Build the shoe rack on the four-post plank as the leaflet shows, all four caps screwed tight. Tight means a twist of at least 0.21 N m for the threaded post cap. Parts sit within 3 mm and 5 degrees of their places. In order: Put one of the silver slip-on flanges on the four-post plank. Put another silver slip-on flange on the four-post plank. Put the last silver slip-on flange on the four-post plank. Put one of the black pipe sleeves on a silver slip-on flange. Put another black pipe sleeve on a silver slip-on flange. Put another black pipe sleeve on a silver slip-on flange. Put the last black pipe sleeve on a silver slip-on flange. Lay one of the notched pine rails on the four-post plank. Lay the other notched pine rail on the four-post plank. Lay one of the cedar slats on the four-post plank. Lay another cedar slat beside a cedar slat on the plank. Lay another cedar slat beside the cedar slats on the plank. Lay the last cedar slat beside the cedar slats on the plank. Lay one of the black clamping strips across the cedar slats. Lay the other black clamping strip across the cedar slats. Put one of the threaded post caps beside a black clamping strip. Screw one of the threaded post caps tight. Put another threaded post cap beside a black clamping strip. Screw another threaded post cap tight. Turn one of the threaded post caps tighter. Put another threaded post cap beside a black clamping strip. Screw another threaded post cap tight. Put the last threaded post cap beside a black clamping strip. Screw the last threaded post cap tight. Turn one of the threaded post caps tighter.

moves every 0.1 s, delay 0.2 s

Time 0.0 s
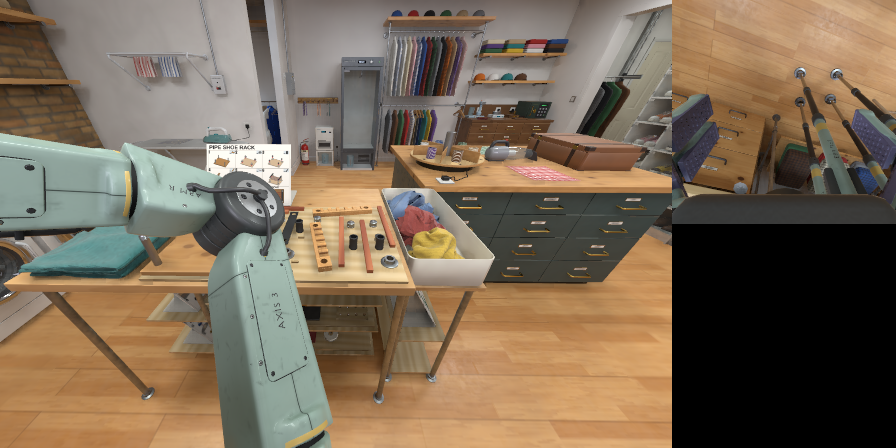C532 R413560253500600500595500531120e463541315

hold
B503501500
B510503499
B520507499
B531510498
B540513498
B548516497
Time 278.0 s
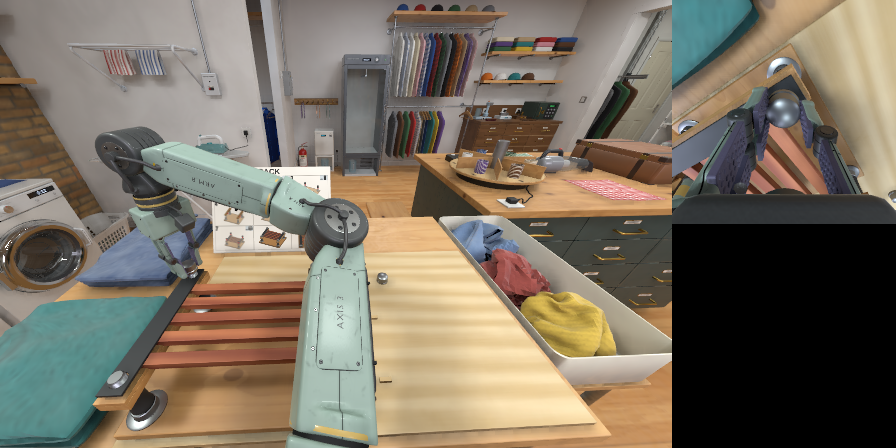C532 R413587344501600500550500586029e496556327

R500504499
R501502500
hold
hold
R501501500499525500500
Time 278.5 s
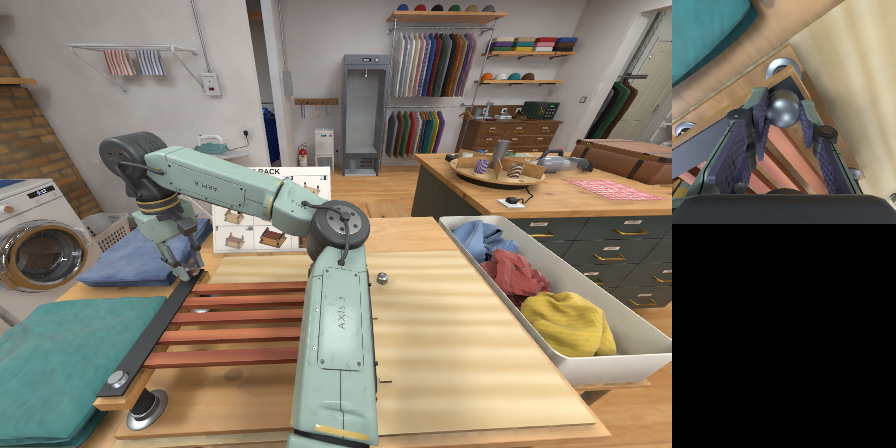C532 R413589344501600500550500586029e497557328

R501501499499549500500
R501501499500558500500
R501501499500559500500
R501501499500560500500
R500501499500559500500
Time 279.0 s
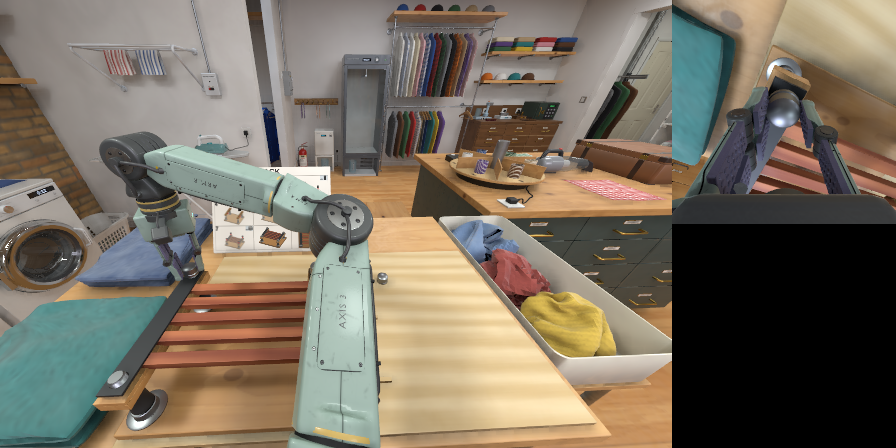C532 R413589343500600500594500535029e498554326

R500501500499560500500
R500501500500558501500e503490495
R500501500500559500500e503494497
R501501500500560500500e501500500
R501501500500559500500e501500500
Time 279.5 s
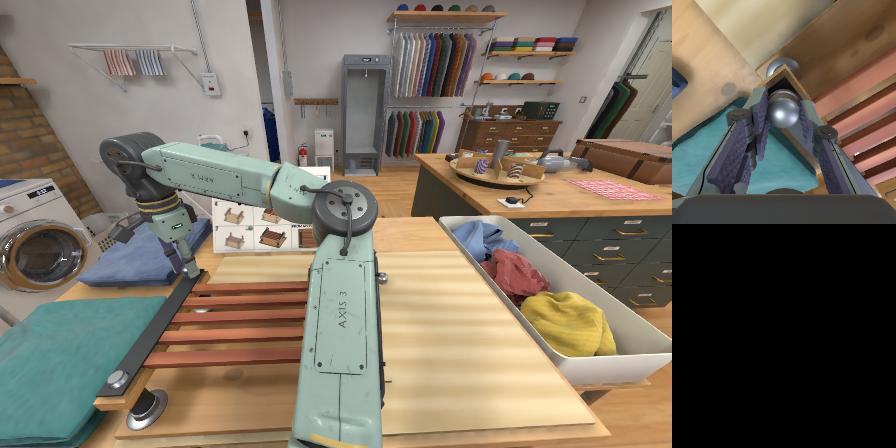C532 R413589343499600500574500433029e499547323

R501501500500558500500e501501500
R501501500500560500500e501500500
R501501500500558500500e500502501
R501501500500559500500e500500500
R501501500500558500500e500497498
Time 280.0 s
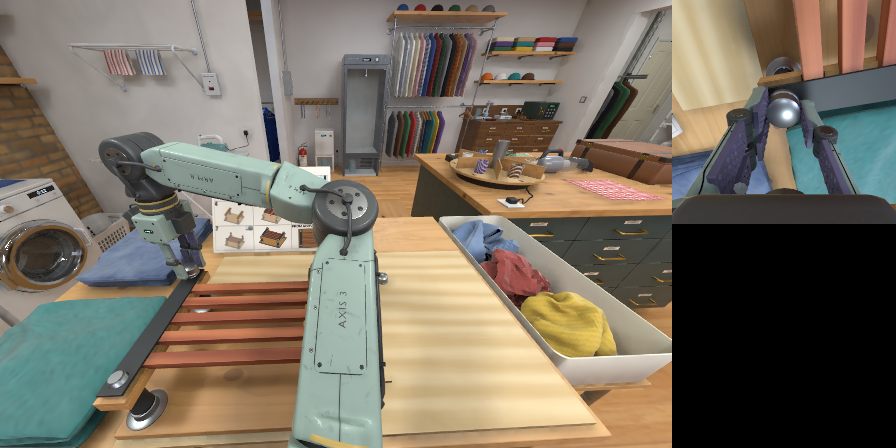C532 R412589343499600501473500404029e499547323

R501501500500558500500e500499500
R501501500499559500500e500500500
R501501500499559500500e499502501
R501501500499558500500
R501500500499559500500e500501501
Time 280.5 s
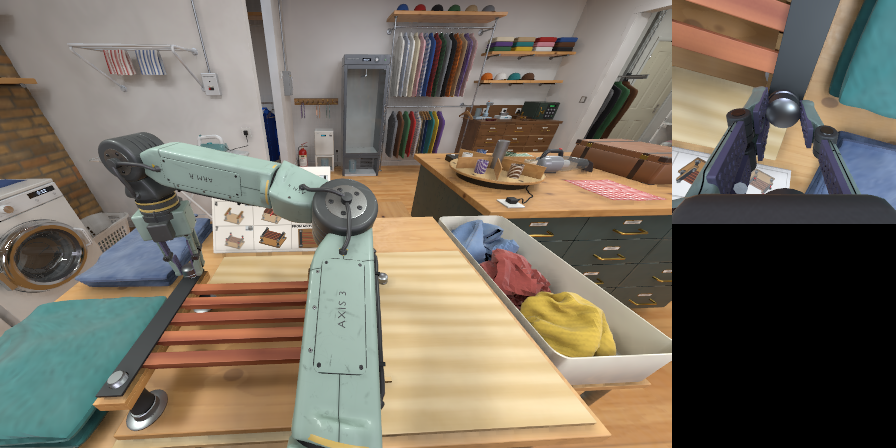C532 R413589344500600501402500479029e499546323

R501500499500559500500e500501501
R501500499500559500500e500503501
R501500499499558500500
R501500499499558500500e501491495
R501500499500554500500
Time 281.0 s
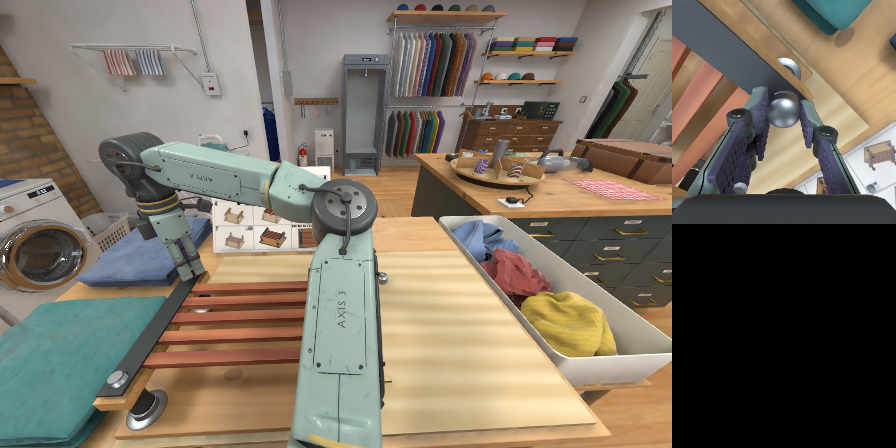C532 R413589344500600501438500578029e499546323

R501500500500534499500
R501500500
hold
R501500500499500500500
hold
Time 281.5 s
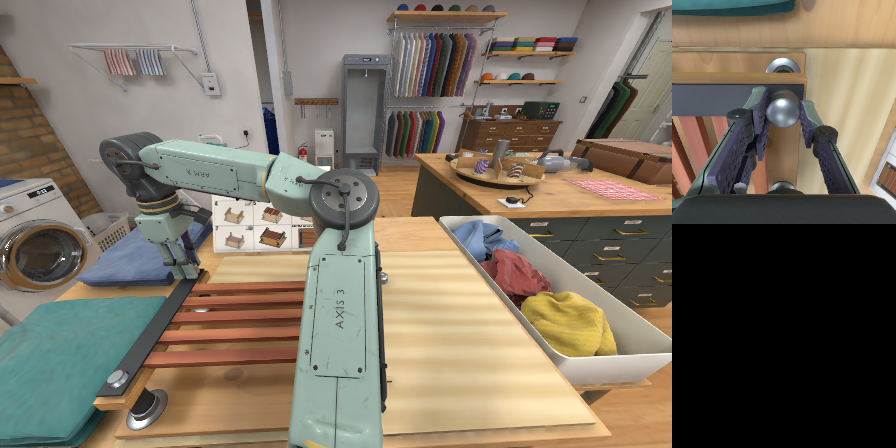C532 R413589344501600500496500600029e499541320

R501500500500500500514
R501500500500500500511
hold
hold
R499500500499496500500
R499500500500476500500
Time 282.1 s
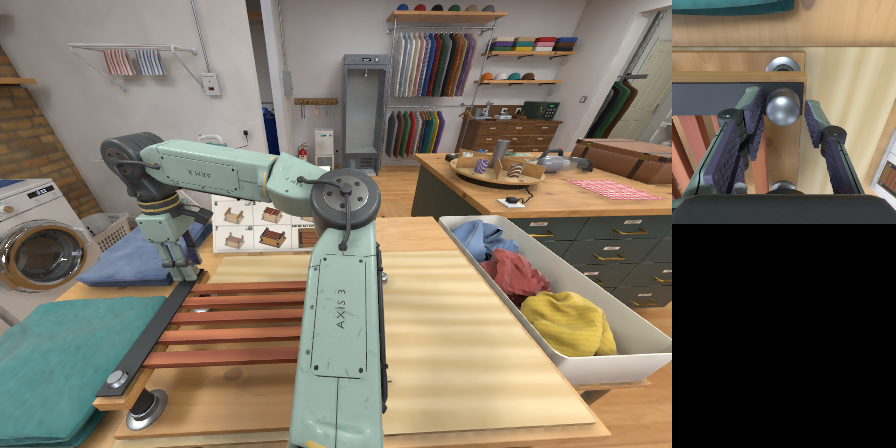C532 R413589344500600500496500600041e500541320

R500500500500456500500
R500500500500447500500
R499500500500445500500
R499500500501445500500
R500500499500445500500e497517508
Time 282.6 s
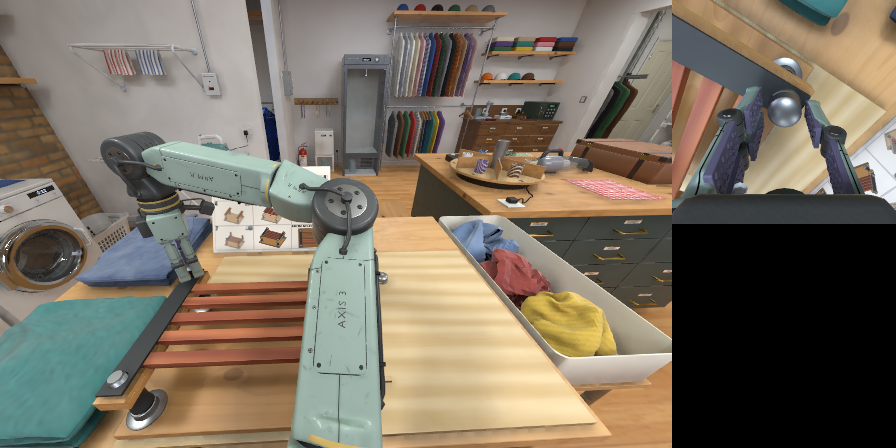C532 R413589344500600500437500577041e499546323

R500500499500445500500
R499501500500445500500
R499501500501445500500
R500500500500446500500e500502501
R500500500500445500500
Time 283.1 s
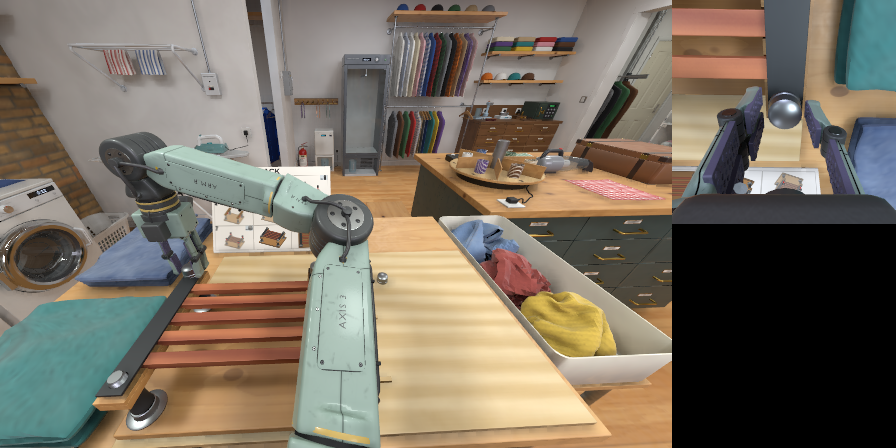C532 R413589344500600500401500485041e498554327

R500500500500446500500
R500501500500444500500e501498499
R499500501501446500500
R500499500501445500500e500500500
R499500500500445500500e500497499
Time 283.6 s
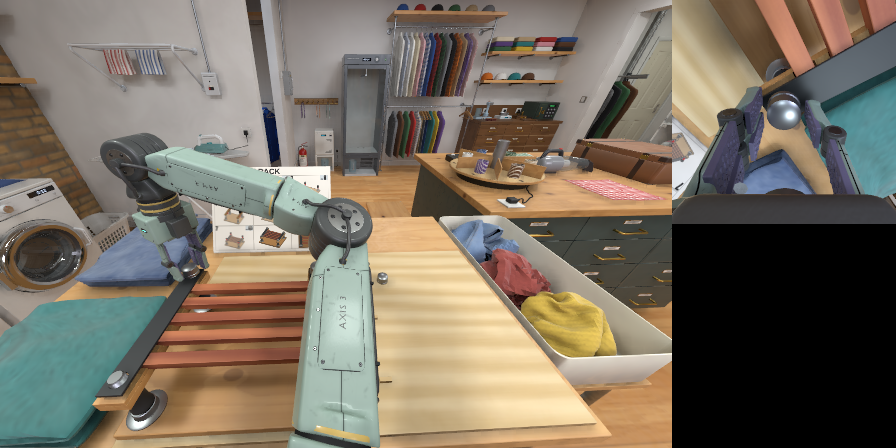C532 R413589344499600500462500407041e498556327

R500501500500445500500
R500500500500446500500e500500500
R500500500500446500500e500497499
R500500500500446500500
R500500500500445500500e500497499
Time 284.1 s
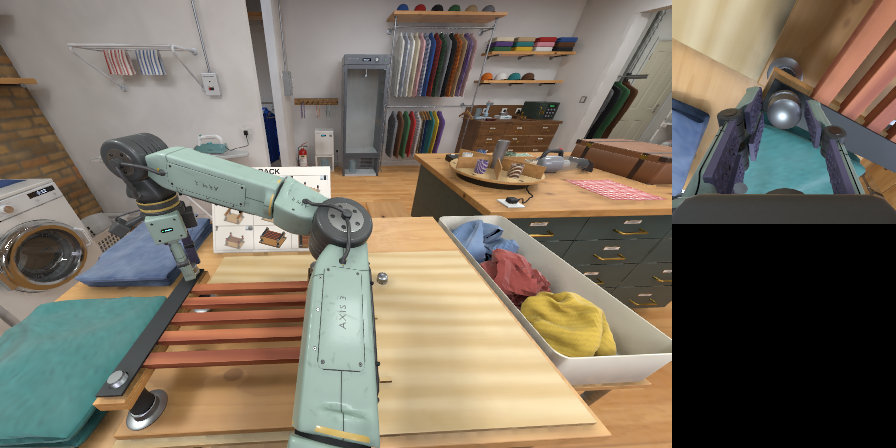C532 R413589344499600500560501420041e498556327

R500500500500446500500
R500499500500445500500
R500501500500444500500e499499500
R500501501500445500500
R500499500501446500500e498503501
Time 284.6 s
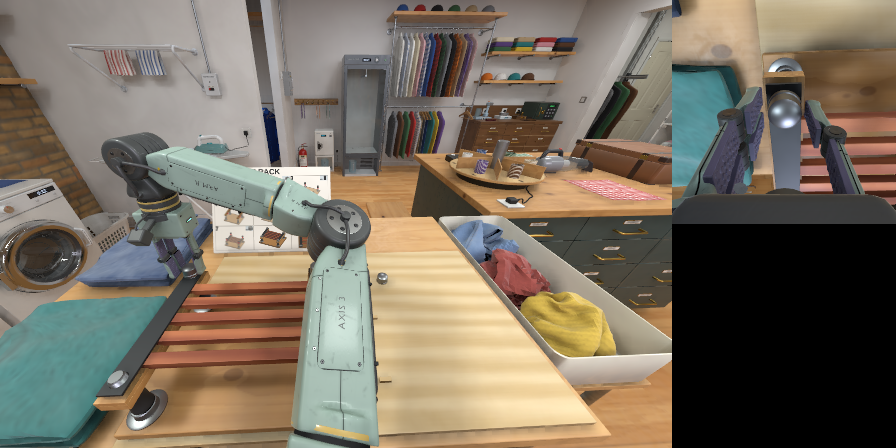C532 R413589344499600499599501511041e497557328

R500500500500445500500e499497499
R500500500500448500500
R500499500500467500500e499500500
hold
hold
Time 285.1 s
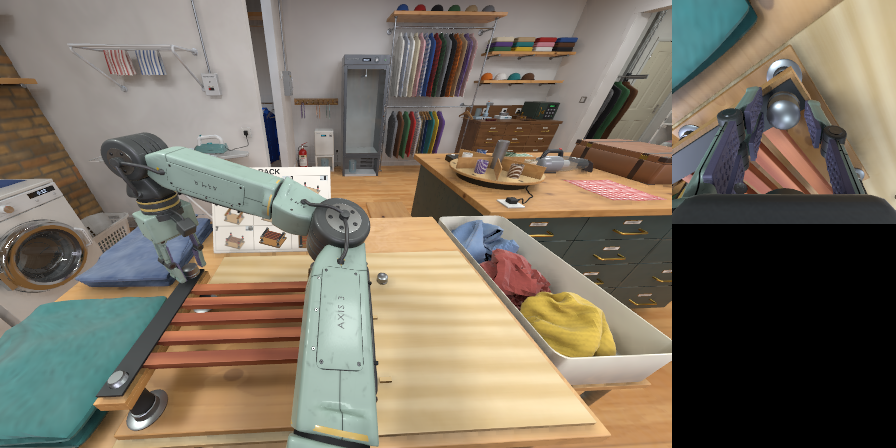C532 R413589344500600499547501588041e497556327

hold
R500500500500500500460
hold
hold
hold
hold
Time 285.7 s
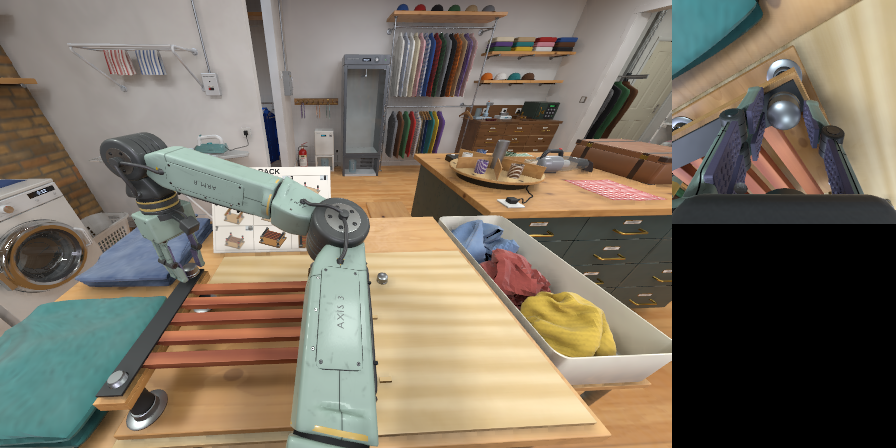C532 R413589344501600499544501590035e496556327

hold
hold
hold
R500500499500512500500
R500500499500534500500
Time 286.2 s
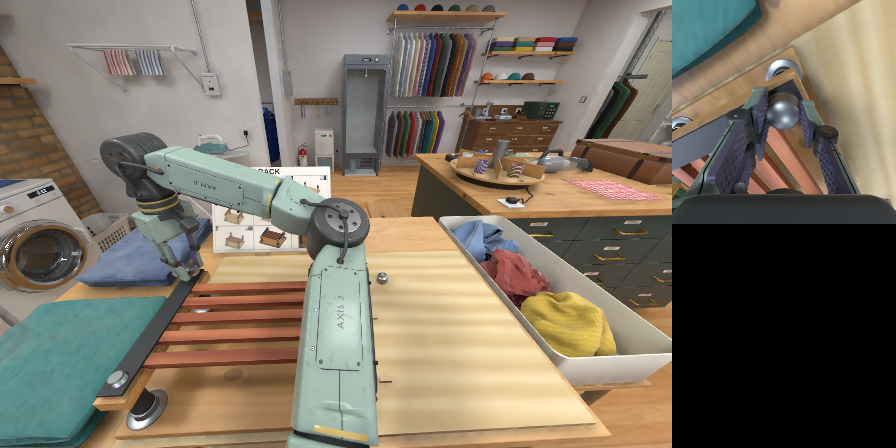C532 R413589344501600499544500590030e496556327

R500500499500550500500
R500501499500554500500
R500501499500554500500
R500501499500555500500e504485493
R500501499500555501500
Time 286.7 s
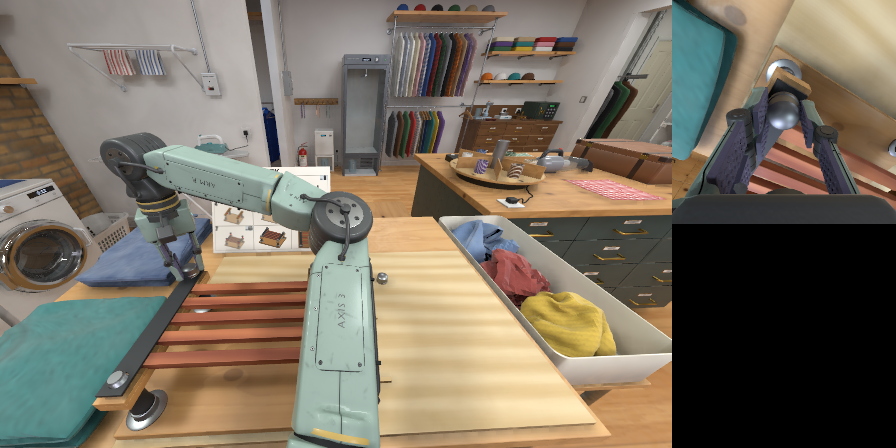C532 R413589344500600499589500545030e498552326

R499501499500555501500e503492496
R499500499500555501500e502497498
R499500499500554501500e501503501
R499500499500556501500e501501501
R499500499500555501500e501499500
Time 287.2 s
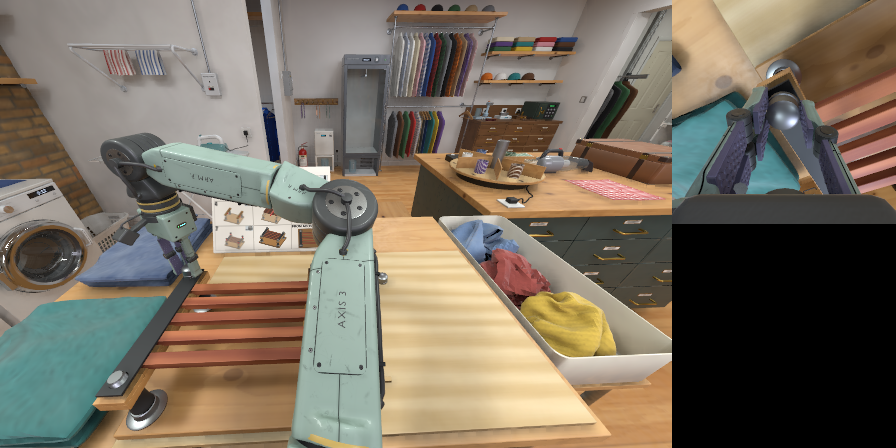C532 R413589344500600500585500447030e499546323

R499500499500556501500e501500500
R499500499500556501500e501501500
R499500500500556501500e500502501
R498500500500555500500
R498500500500554500500e500500500
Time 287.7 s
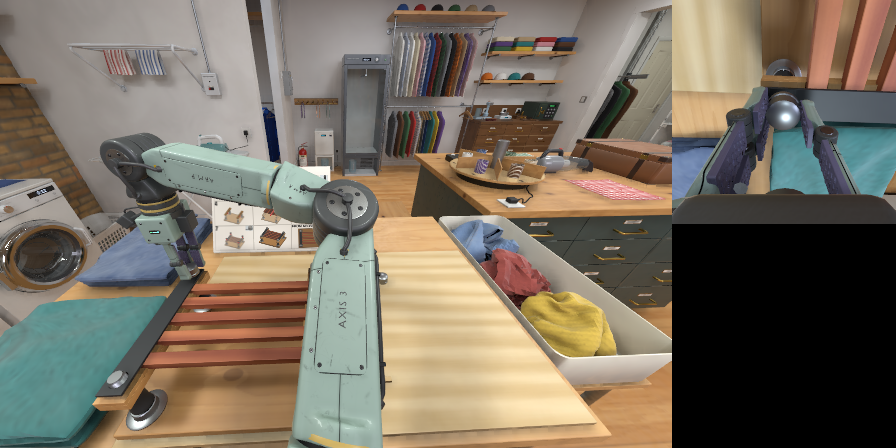C532 R413589343500600500498500400030e499546323

R499500500501555500500e500502501
R499500500501556500500e499504502
R499500501501555500500
R499500501500554500500e498499500
R499501501500555500500e498501501
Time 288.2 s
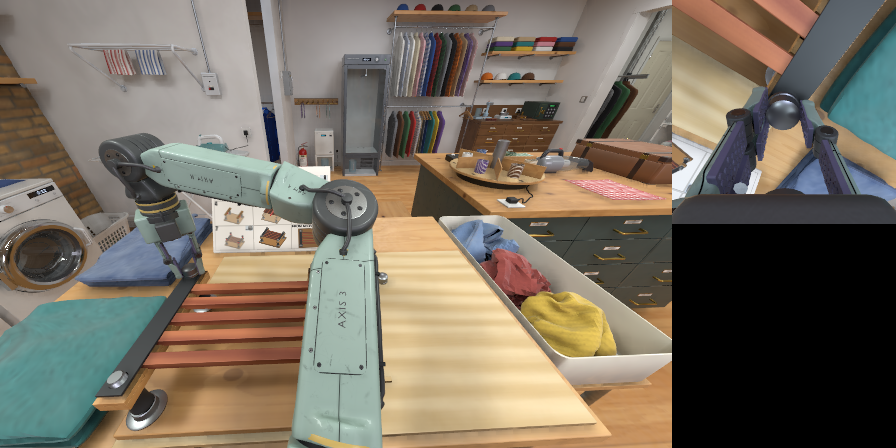C532 R413589343500600500412500452030e499547323

R499500501500556500500e498500500
R500500500500555499500e498500500
R500500500500554499500e499497499
R500500500500555500500e498501501
R500500500500556500500
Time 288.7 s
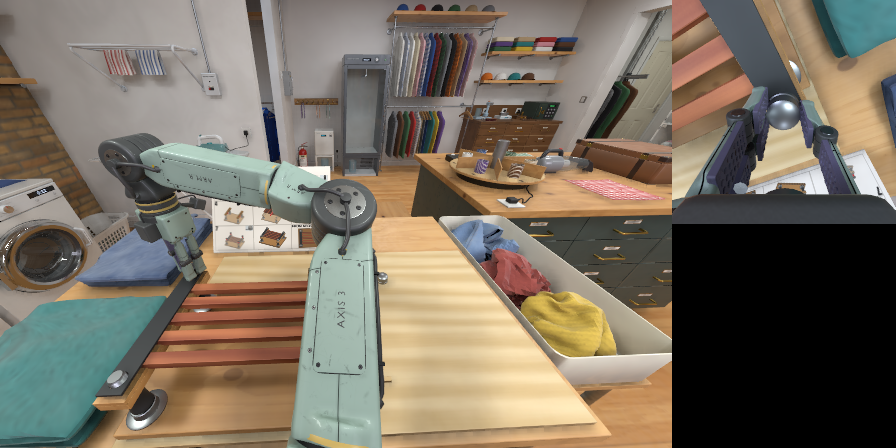C532 R412589344500600500414500550030e499546323

R500500500499554500500e500490495
R500500499499542500500
R500500499500521500500
hold
hold
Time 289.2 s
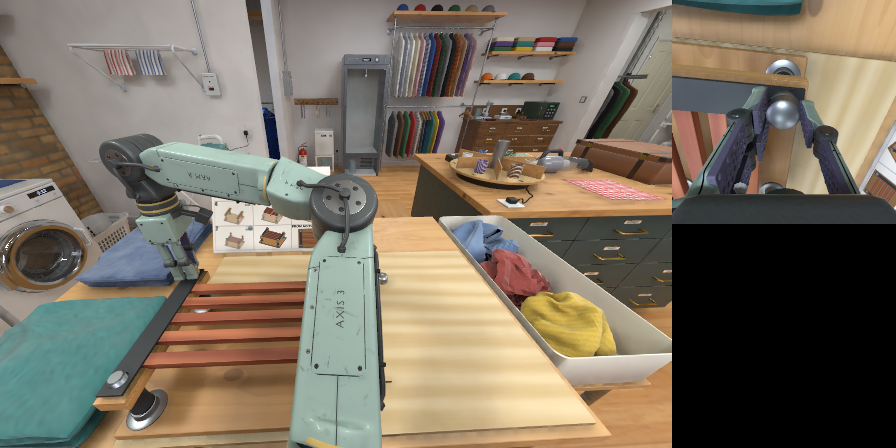C532 R413589344500600500492500600030e499543322

R500500499499499500515
R500500499499499500511
hold
hold
R500500501500496499500
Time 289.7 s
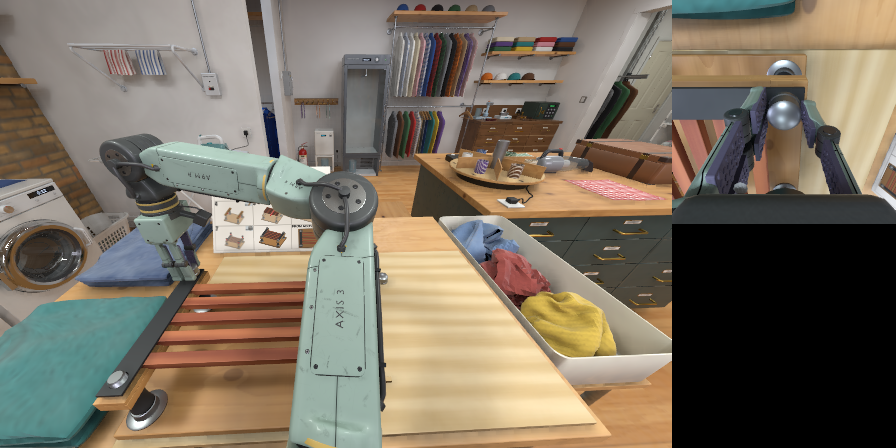C532 R412589344500600500497500600036e499543321

R500500501500477500500
R500500500500457500500
R500500500500447500500
R500500500500444500500e499518508
R500501500500445500500
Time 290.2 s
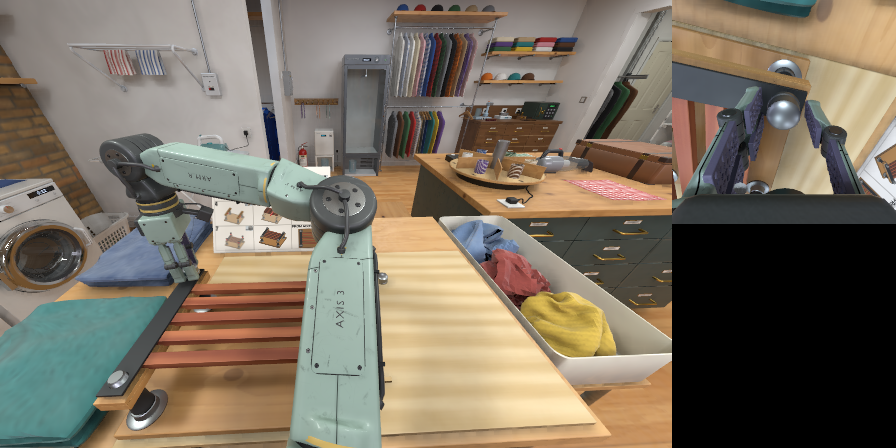C532 R413589344501600500464501593041e498545323

R500501500500445500500
R500500500500446500500
R500500500500446500500
R500500500500445500500
R500500500501445500500e501502501
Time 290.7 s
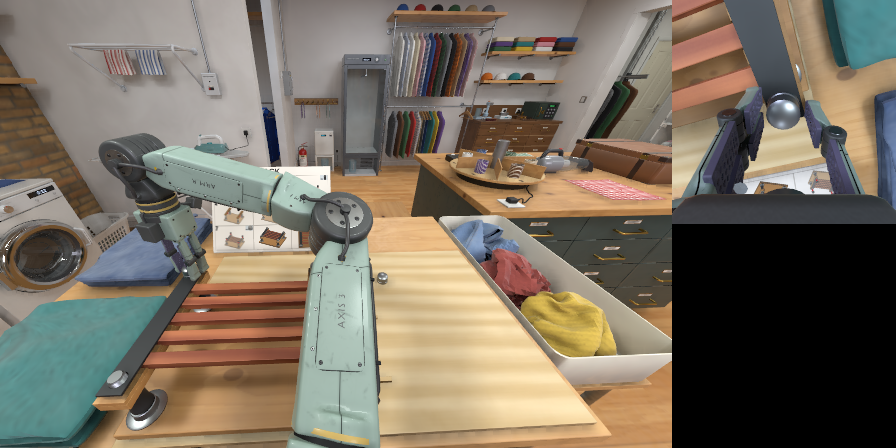C532 R413589344500600500401500516041e497553326

R500500500500445500500
R500500500500446500500e501498499
R499500500500446500500e502496498
R500499500500445500500
R500499500500445500500e501499500
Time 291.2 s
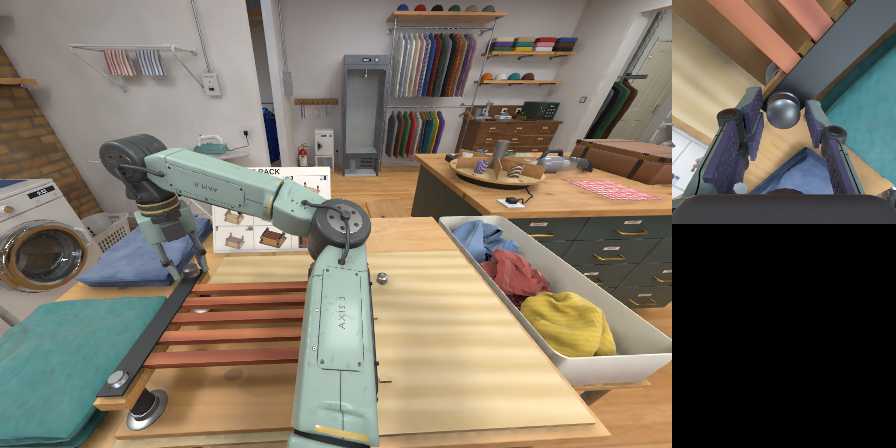C532 R412589344500600501436500423041e497556327

R500501500500446500500e502498499
R501500500500444500500
R501500500500445500500e501500500
R500500500500445500500
R500500500500446500500e499502501
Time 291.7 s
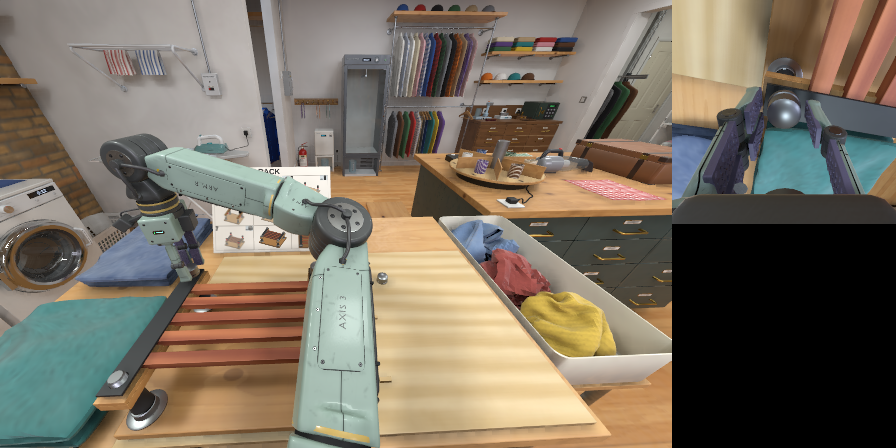C532 R413589344499600500533501406041e497556327

R500501500500444500500e500497499
R500500500500444500500
R500500499500445500500e500498499
R500501500500445500500e499497499
R500500500500444500500
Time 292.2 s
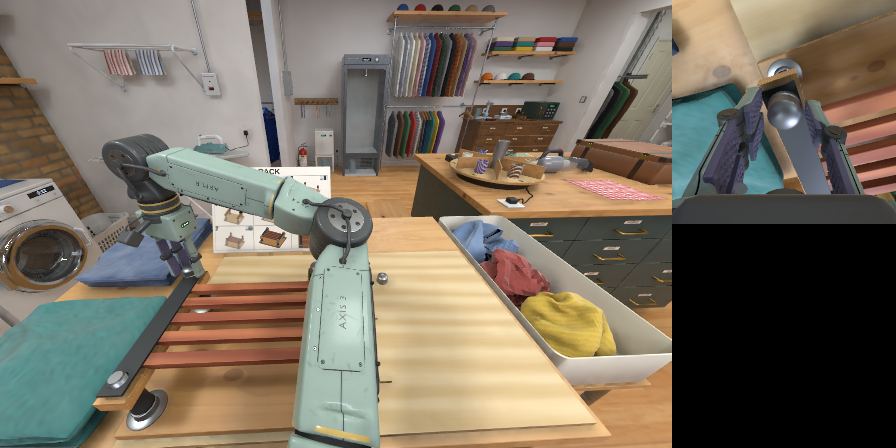C532 R413589344499600499598501480041e497556327

R500500500500445500500e499497499
R500500500501445500500
R500499500501450500500
R500500500500468500500
R500501501500488500500
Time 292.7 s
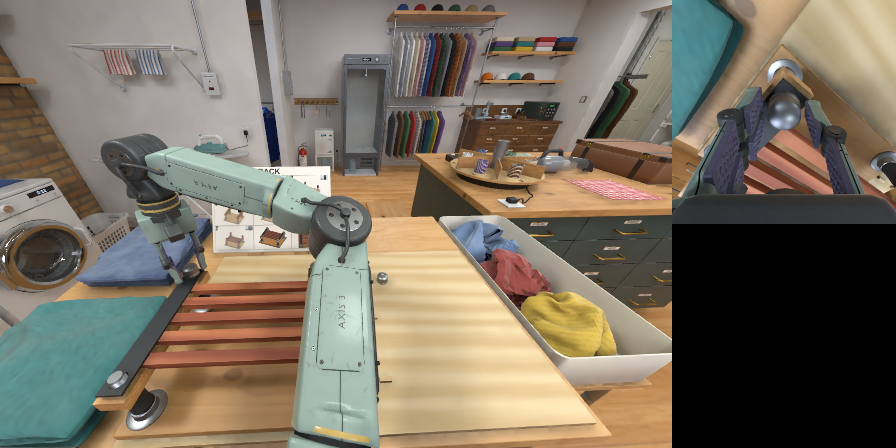C532 R413589344500600499566500575041e497555327

R500500500
hold
R500500500500501500460
hold
R500500500
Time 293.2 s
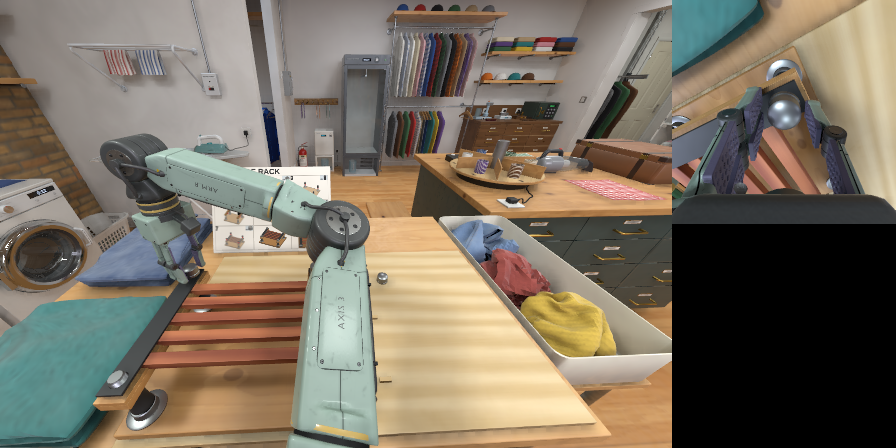C532 R413589344500600500542500591041e497557328

hold
hold
hold
R500500500500503500500
R500500500500522500500
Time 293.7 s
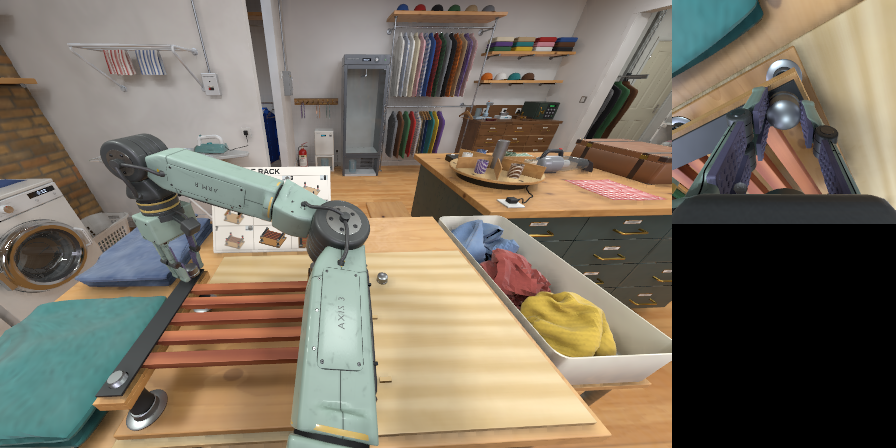C532 R413589344500600500543500590030e497557328

R500500500500544500500e503486495
R500500499500553500500
R500500499500554500500
R500500499499554500500
R500500499499554500500
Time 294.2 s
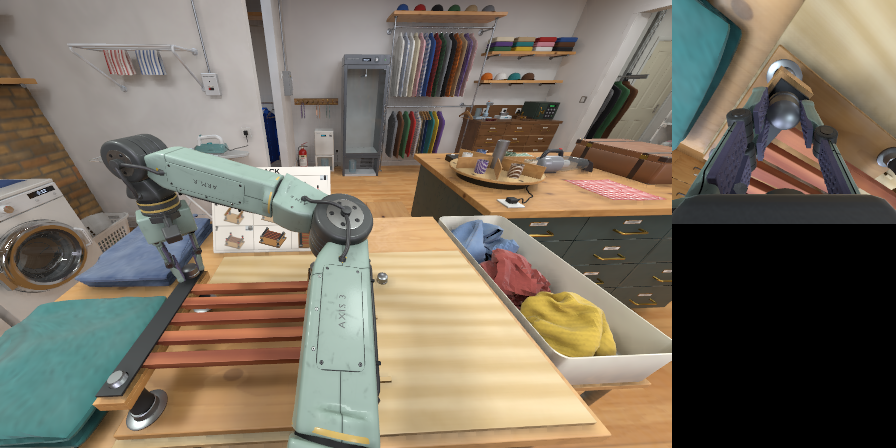C532 R413589344500600500583500555029e498553326

R500500499500555500500
R500500499500555500500e502495498
R500500499500554500500
R500500499500556500500e501499499
R500500499500555500500e501502500
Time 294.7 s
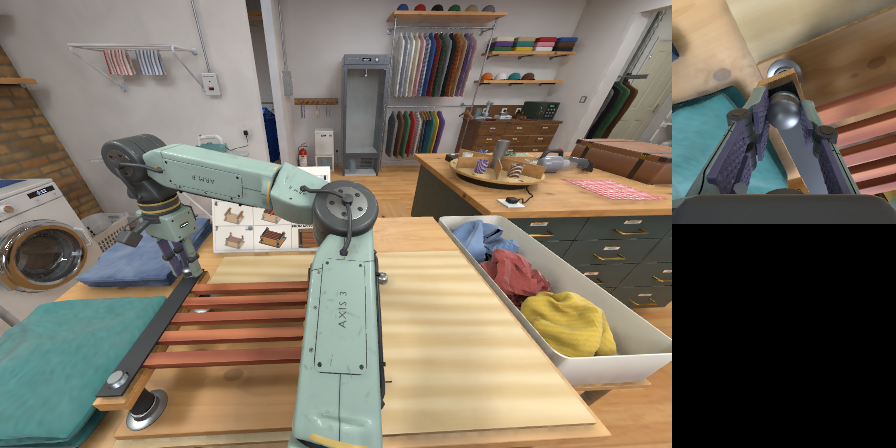C532 R413590344499600500590500457029e499547324

R500500499500554500500e500503501
R500500499500555500500e500501501
R499500499500554500500e500498499
R499499499500554500500e500500500
R499499499500555500500
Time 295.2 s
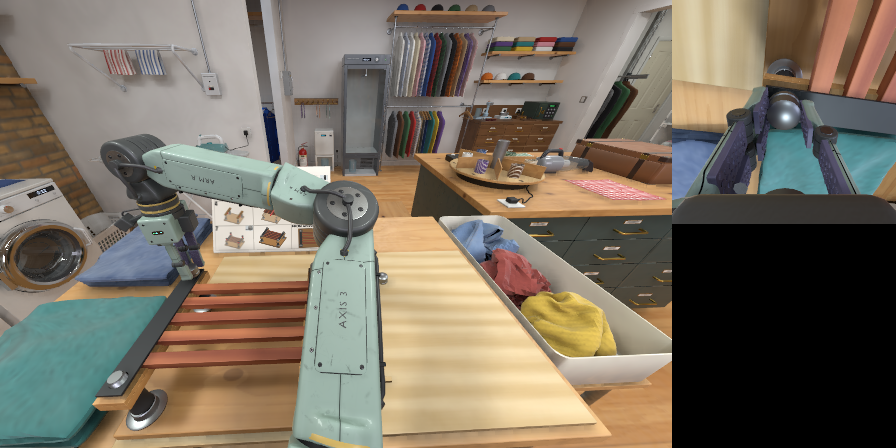C532 R413590343500600500508500400029e499547323

R499499499500556500500e499501500
R499499499500555500500e499502501
R499500500500554500500e499504502
R499500500500555500500
R499500500500555500500e498500500
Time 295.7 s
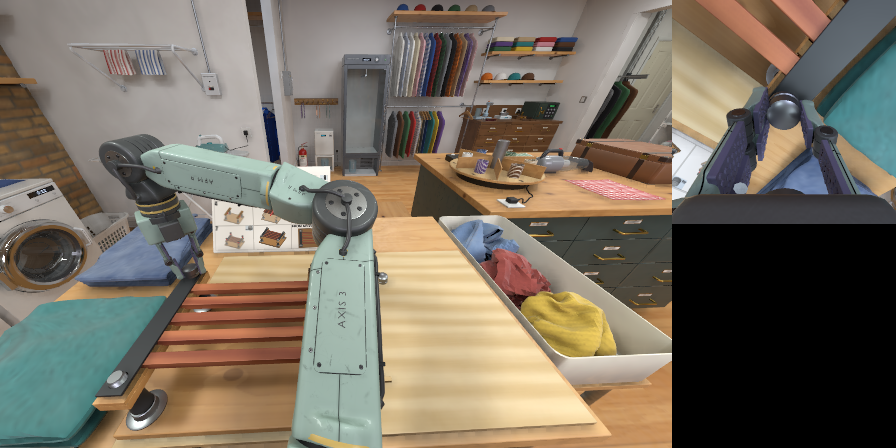C532 R413590343500600501419501442029e499546323

R499500500500554500500e497503502
R499500500500556500500e499500500
R499500500500555500500e499500500
R499500501500556500500
R499500501500556500500e500490495
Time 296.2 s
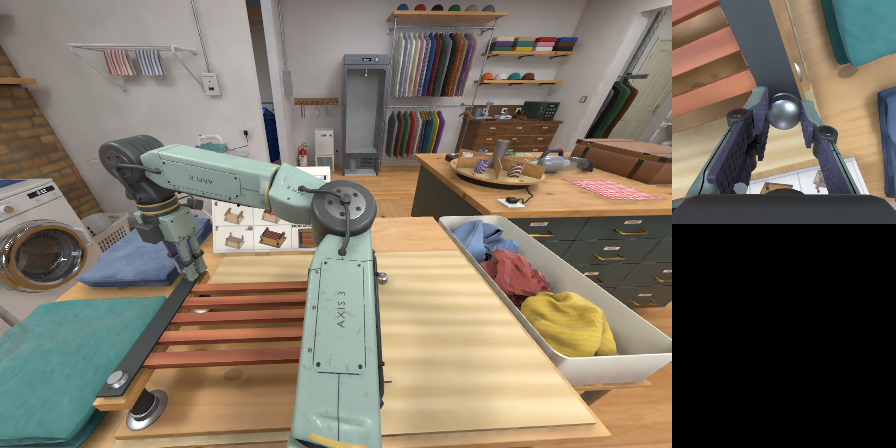C532 R413590344501600500408500540029e498547323

R499500500500555500500e500495498
R500500500500552500500e500500500
R500500500500532500500
hold
hold
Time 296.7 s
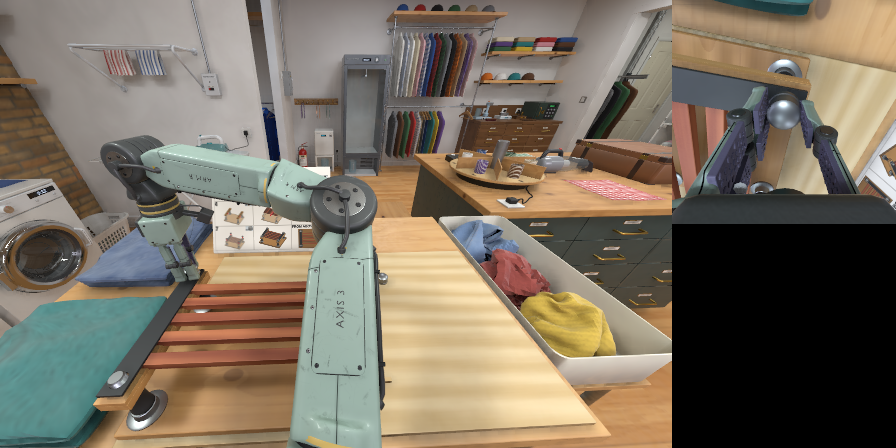C532 R413590344501600500486500599029e499544322

hold
R499500500500500500514
R499500500500500500511
hold
hold
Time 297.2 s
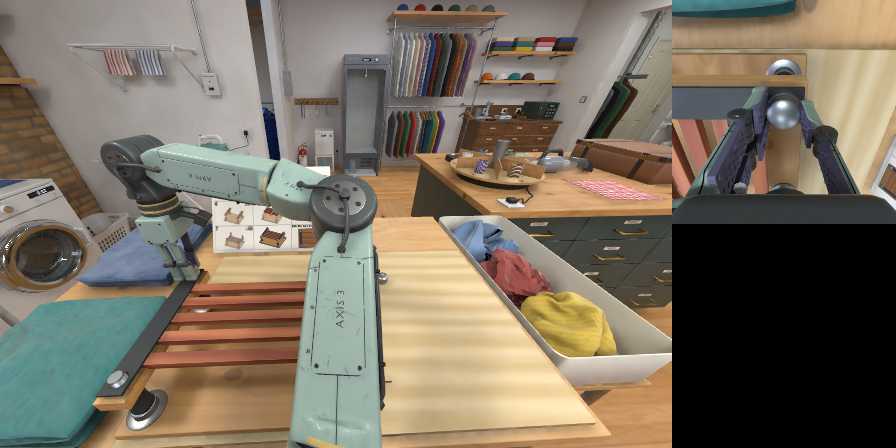C532 R413590344500600500496500600031e499544322

R501500500
hold
R500500500500488500500
R500500500500466500500
R500500500500450500500
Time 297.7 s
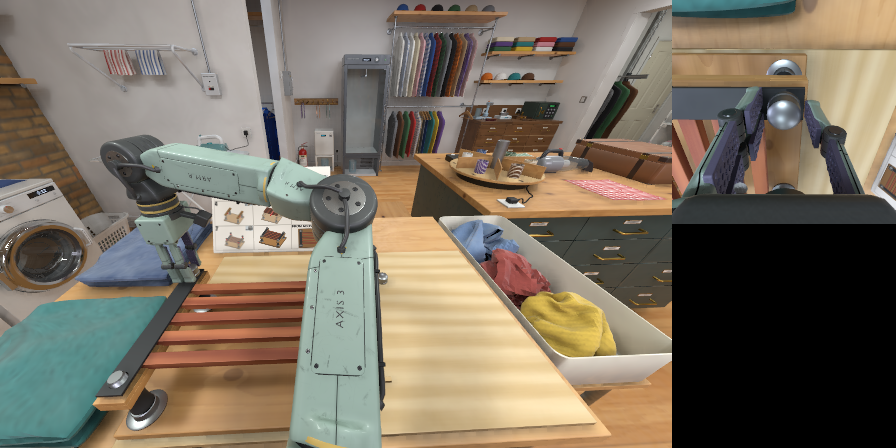C532 R413590344501600500494500600041e499544322

R500500501500446500500
R500500500500446500500e498517508
R500500500501446500500
R500501500501445500500
R500501500500444500500
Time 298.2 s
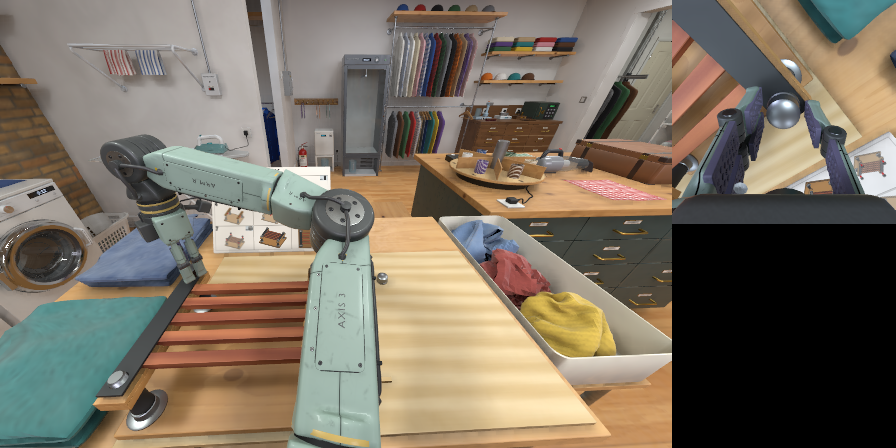C532 R413590344500600500416500555041e498551325

R500500500500444500500
R500500500500446500500e500500500
R500500500500446500500
R501499500500446500500e501497499
R500500500500445500500e501497499
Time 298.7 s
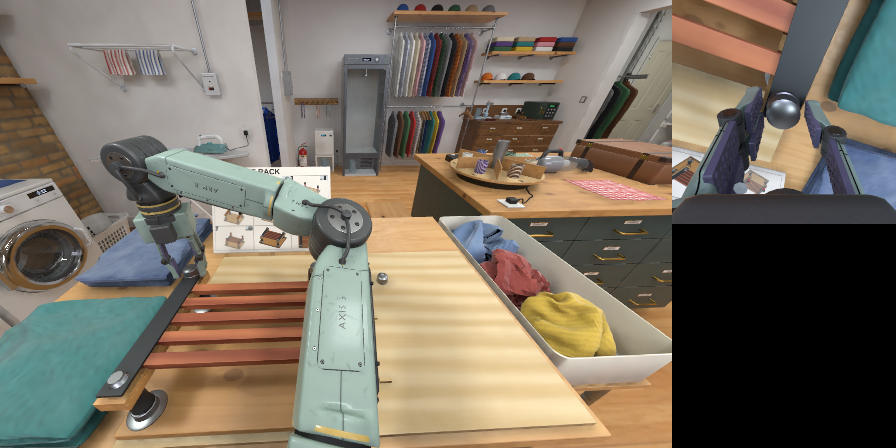C532 R413590344500600501411500455041e497556327

R500500500501446500500
R500500500500445500500e500501500
R500500500500446500500e501498499
R500499500500446500500
R500500500500445500500e500497499
